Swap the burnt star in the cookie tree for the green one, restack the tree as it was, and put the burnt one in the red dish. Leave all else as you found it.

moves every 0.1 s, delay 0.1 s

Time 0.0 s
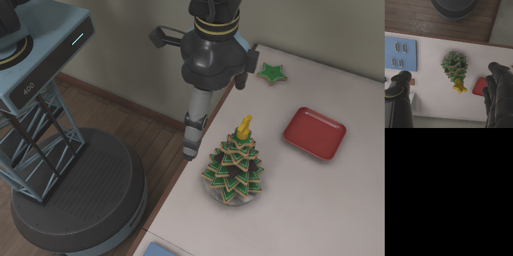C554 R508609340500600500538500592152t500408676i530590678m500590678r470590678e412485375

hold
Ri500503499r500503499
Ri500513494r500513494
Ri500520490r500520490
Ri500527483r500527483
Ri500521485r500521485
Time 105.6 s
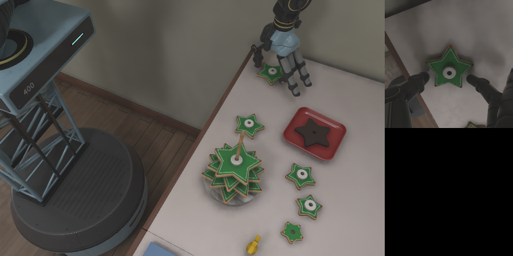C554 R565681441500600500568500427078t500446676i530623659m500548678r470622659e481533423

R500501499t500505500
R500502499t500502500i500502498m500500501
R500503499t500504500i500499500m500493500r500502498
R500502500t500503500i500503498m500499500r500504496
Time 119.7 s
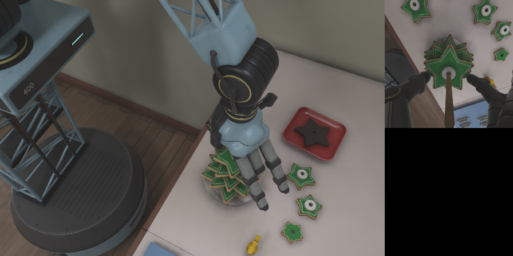C554 R524654341504600502560499420078t500448676i530624657m500549678r470624657e448502376

R499492500
R500491500
R501487501
R502483503
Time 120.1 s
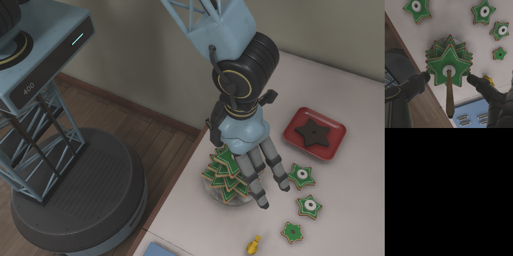C554 R523651341504600502560499420078t500448676i530624657m500549678r470624657e446501376

R508484512500498500500
R514489520500494500500
R518495526500489501500
R518498526500484500500
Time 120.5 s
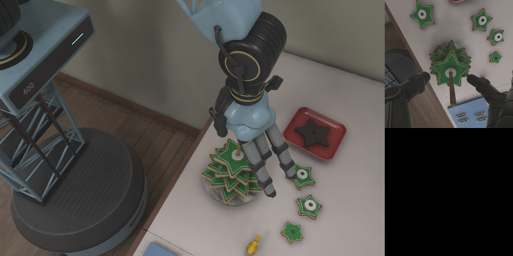C554 R526645345504600502563499423078t500448676i530624657m500549678r470624657e445499379

R515499524500482500500
R512500521500481500500
R511500520500481500500
R509500519499481500500
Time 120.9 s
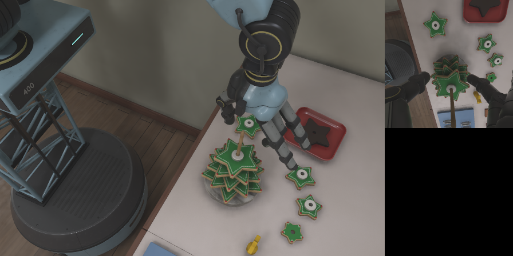C554 R533644355503600503581499441078t500448676i530624657m500549678r470624657e447500381

R508500519499482500500
R507500518500482500500
R507500517500482500500e501502496
R506500517500482500500
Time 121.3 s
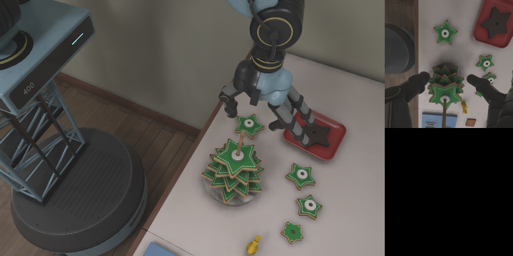C554 R536644364502600502594499465078t500448676i530624657m500549678r470624657e449501382

R506500518500482500500
R507501518499481500500m500499500
R507502517499481500500
R506503516500482500500
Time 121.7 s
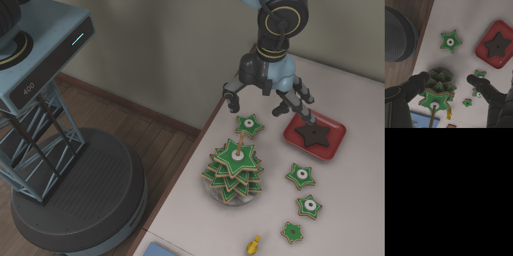C554 R539644371501600502600499492078t500448676i530624657m500549678r470624657e449502381

R506505516500482500500t500501500
R506508515500482500500t500502500
R506511515500481500500t500503500i500499501m500495500
R505514513499482500500t500501500i500501500m500499500
